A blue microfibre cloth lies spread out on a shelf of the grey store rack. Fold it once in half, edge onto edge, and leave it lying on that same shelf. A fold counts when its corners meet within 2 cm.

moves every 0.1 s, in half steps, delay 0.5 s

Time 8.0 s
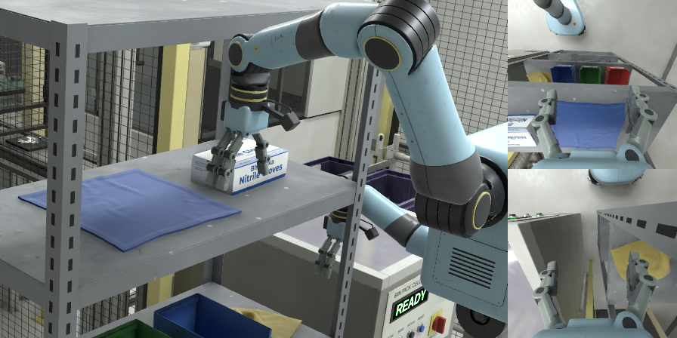C518 R575725751500600500436500423104e634686701 L505622607501600500436500423104e554542549

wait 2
L496500500500506504500
L488504503501514510500
L481506507501522514500
L475508510501530520500
L467508513502542528500
L463506515498552532500
L463502517495558536500
L465498515489558539500
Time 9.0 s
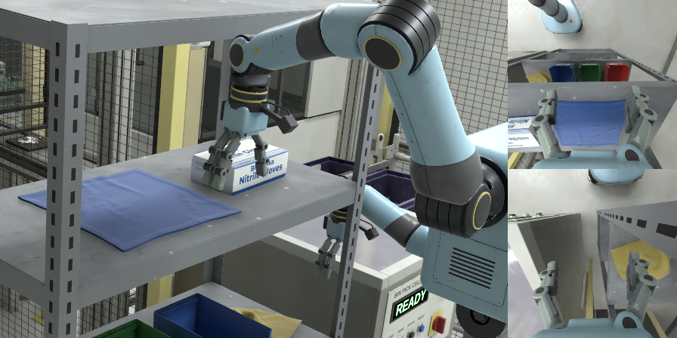C518 R575725751500600500436500423104e634686701 L503623608496600500431497428104e554542549

L471494508485556539500
L476488500479554538500
L481482489473548538500
L483474485469542540500
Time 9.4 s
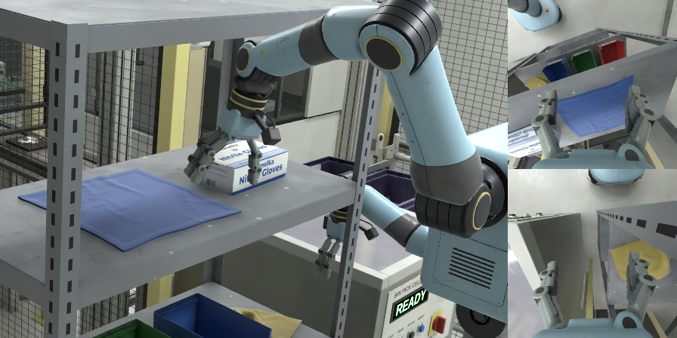C518 R575725751500600500436500423104e634686701 L496625611477597504413482454104e554542549

R502498500 L483468487469540544500
L484460495469540546500
L484454505471540546500
L488450521479538548500
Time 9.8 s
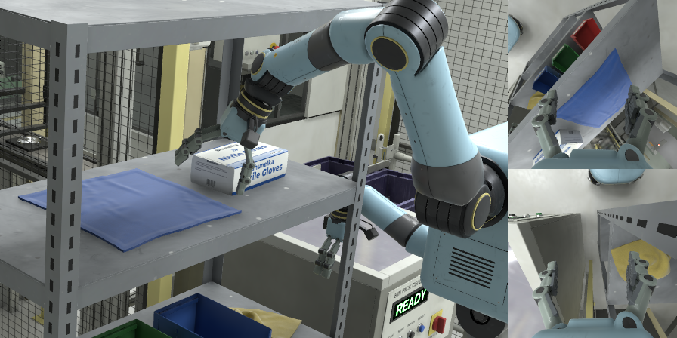C518 R575725751500600500436500423104e634686701 L490623612454589507411454495104e556541547

L489450545495536544500
L493458571517534535500
L499472588538530519500
L505492596552526500500
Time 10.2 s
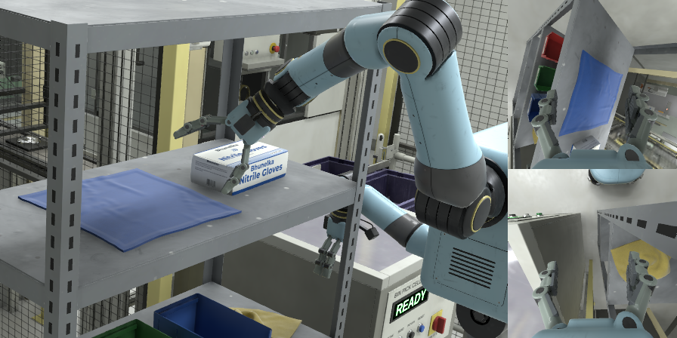C518 R575725751500600500436500423104e634686701 L486615610427568507438430536104e561541543

L511508589557522482500
L516518579554520468500
L519524567549516460500
L522532556543512457500
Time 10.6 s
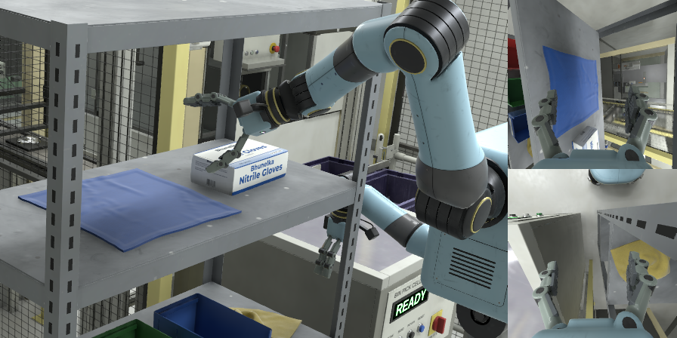C518 R575725751500600500436500423104e634686701 L484607621417548527466416543104e562541542

L526538548535510453500
L525540540528510450500
L526542532522508450500
L526544522516504451500
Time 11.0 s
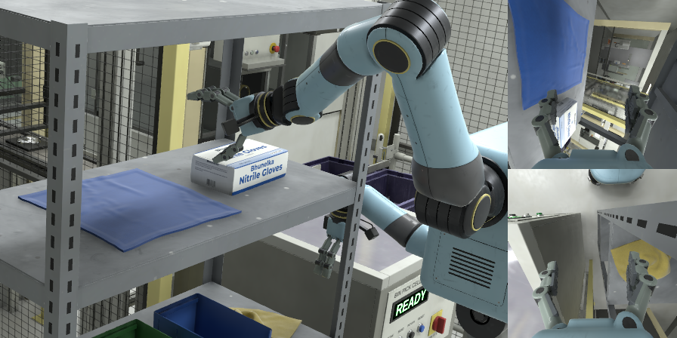C518 R575725751500600500436500423104e634686701 L487609639429544555457411515104e557542545

L527544514511500453500
L525542508507498455500
L522540504503498460500
L520536499501498466500
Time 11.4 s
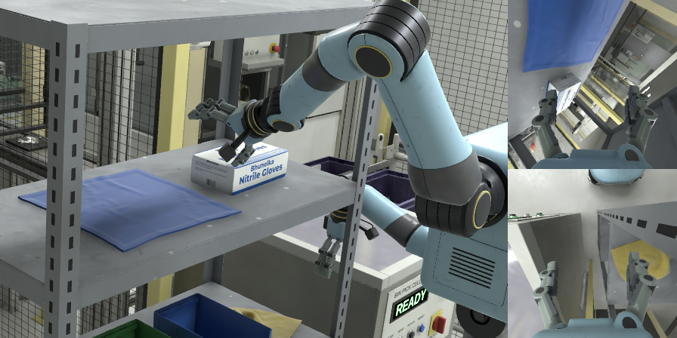C518 R575725751500600500436500423104e634686701 L492617649449550570430429500104e551544548

L518534497498498470500
L516530495496496474500
L512524495497496480500
L510516495497496484500
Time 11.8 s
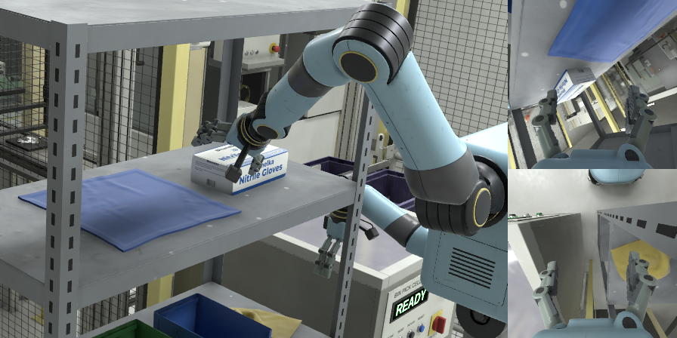C518 R575725751500600500436500423104e634686701 L498627652469560574409459496104e544547550

L506512494497498488500
L504506496
hold
hold
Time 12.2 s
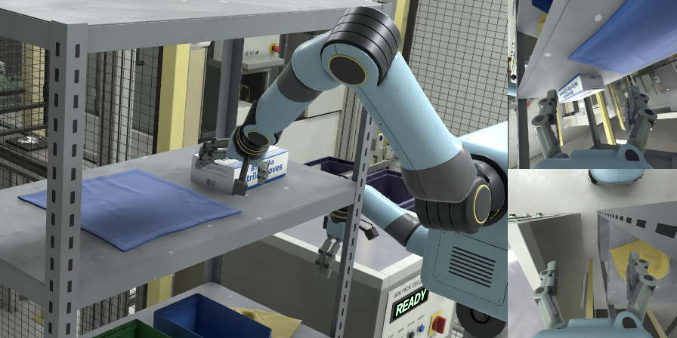C518 R575725751500600500436500423104e634685701 L501633651479566572403475494104e542548551

hold
hold
hold
L498496500
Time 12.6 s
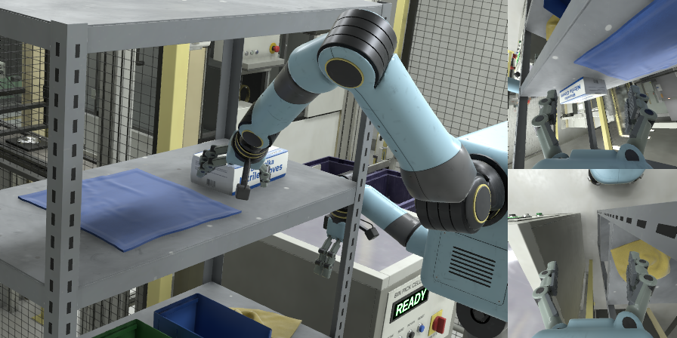C518 R575725751500600500436500423104e634685701 L502635650482568571402482493104e540549551

L498492502504500502500
L496486504508498503500
L492482503510498505500
L488476503512498505500
L482474501517496507500
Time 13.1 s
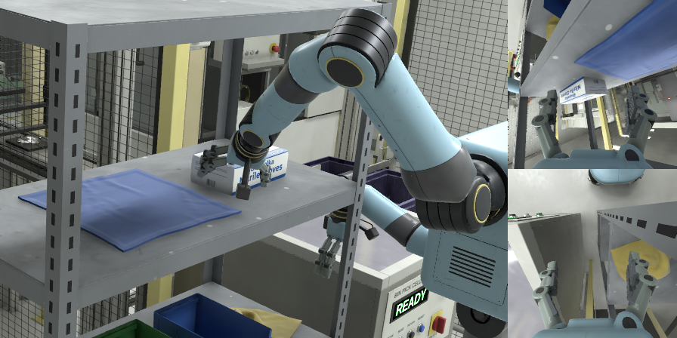C518 R575725751500600500436500423104e634685701 L502635650482568571402482493104e541549551

L480472499517492509500
L477474494515490511500
L477474490513490511500
L477482484509490507500
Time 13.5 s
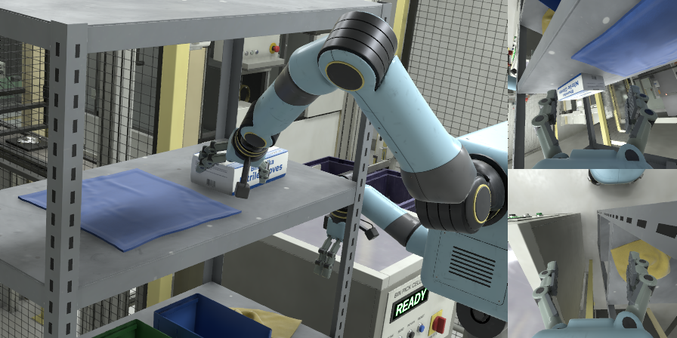C518 R575725751500600500436500423104e634685701 L501633651480564574402480491104e540550549

L480492477504490506500
L486500475500492504500
L494508476496494500500
L502512478494498498500
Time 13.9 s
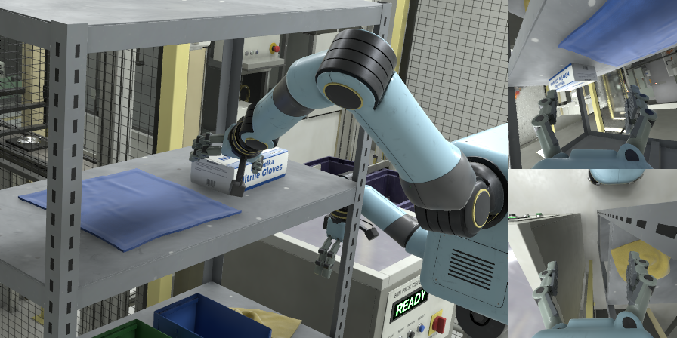C518 R575725751500600500436500423104e634686701 L496627651473554579404475484104e540556542

L513516481494502496500
L521520484492506495500
L527520490491510493500
L532518494493514492500
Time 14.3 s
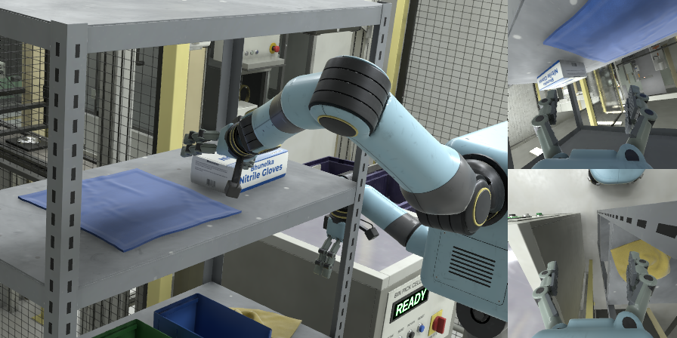C518 R575725751500600500436500423104e634685701 L492625646465550579407472476104e537566531

L534514497495514492500
L532510498497514492500
L528506500498512494500
L520504501500510496500
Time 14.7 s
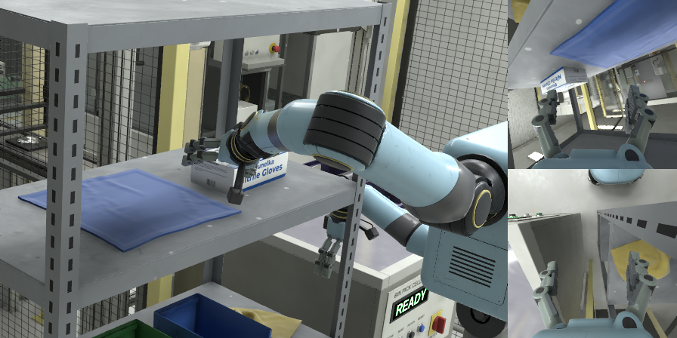C518 R575725751500600500436500423104e634685701 L495629643468555577406474480104e536575525

L512502501
hold
L502500498
hold
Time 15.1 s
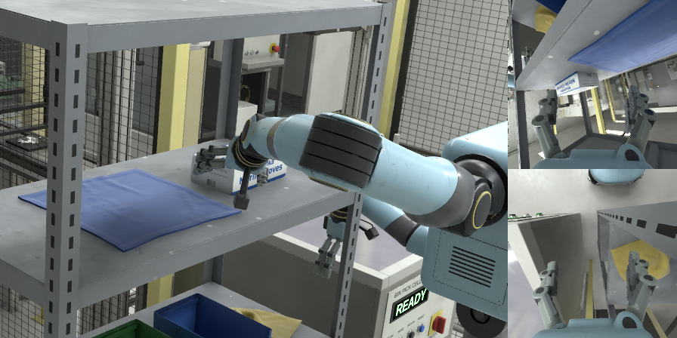C518 R575725751500600500436500423104e634685701 L501632642479558578403478490104e535581522

hold
hold
hold
L500500500
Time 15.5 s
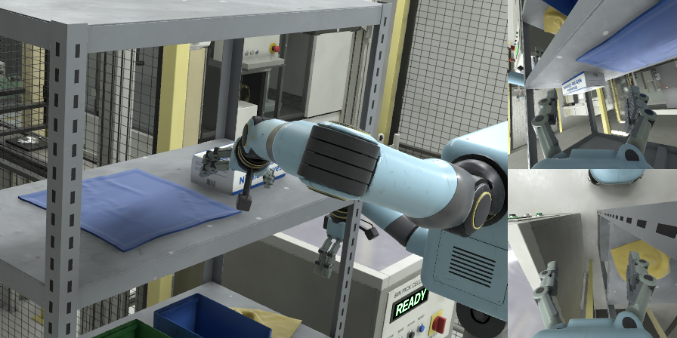C518 R575725751500600500436500423104e634685701 L503632642482559579402480493104e535582522

L500500500
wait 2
L497498488498500502500
L494498478496498502489
L490498473494498504500
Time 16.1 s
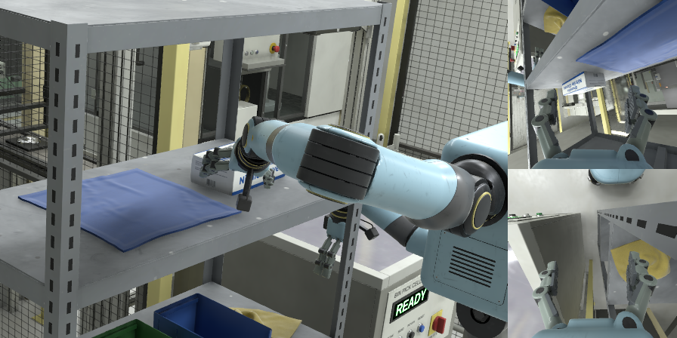C518 R575725751500600500436500423104e634685701 L503632642482559579402480493104e535583521

L491500481496498502480e478648500
L505504508506502494500e484598507
L520510529517504485489e494544506
L531510538523504480500e496544506
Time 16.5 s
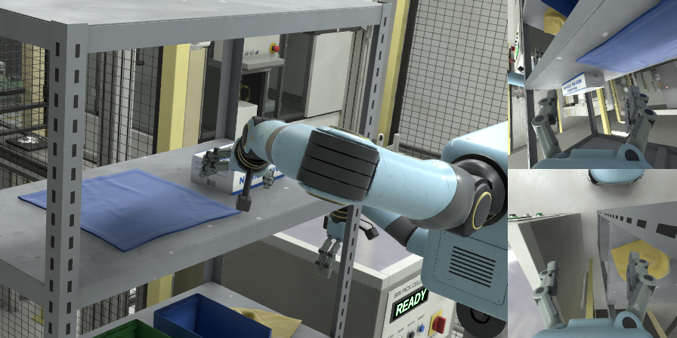C518 R575725751500600500436500423104e634685701 L503632641481559578403479493104e534594518

L529508534523504482484e493586517
L508508521512504493500
L485516509498500504485
L473518508491498511500
